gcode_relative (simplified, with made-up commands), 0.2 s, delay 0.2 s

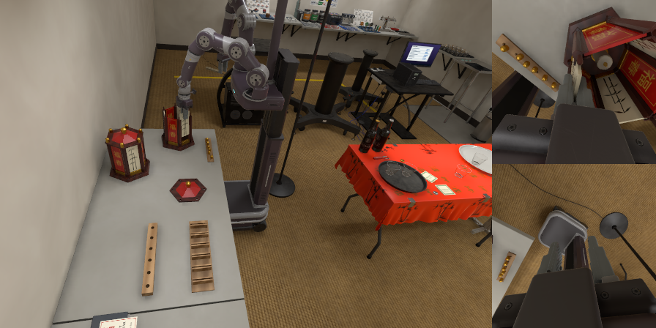R 156 -426 335, 0 0 -100, -71 -70 0, 40. L 430 33 223, 0 0 -100, 62 -79 0, 8. Base. Camera 435 1521 1105, -22 -74 -63, -98 18 13

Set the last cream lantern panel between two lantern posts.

T2 G91 G1 X-0.2 Y-0.6 Z-11.2 A0.0 B0.0 C0.0 S0.0
